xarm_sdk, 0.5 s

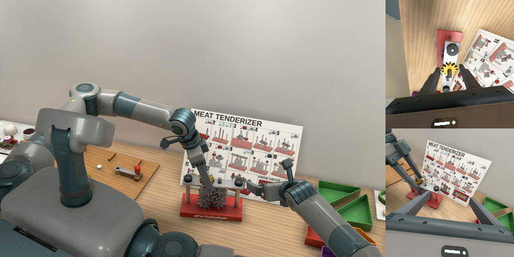R 609 -273 228, 65 53 -55, 63 -78 0, 128. L 608 -49 149, 22 -27 -94, 78 63 0, 62. Base. Camera -460 -565 1169, 73 39 -57, 49 -87 2
right.set_servo_cartesian([608.5, -273.2, 227.6, 179.8, -57.0, 39.1])
right.set_gripper_position(850)
left.set_servo_cartesian([607.9, -49.1, 149.1, 179.8, 20.1, 128.9])
left.set_gripper_position(409)
base.move(0.0, 0.0, 0.0)

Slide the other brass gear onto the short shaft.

right.set_servo_cartesian([608.1, -273.4, 227.9, 179.8, -57.0, 39.2])
left.set_servo_cartesian([607.6, -49.6, 164.9, 179.7, 20.1, 128.9])
base.move(0.0, -0.1, 0.0)
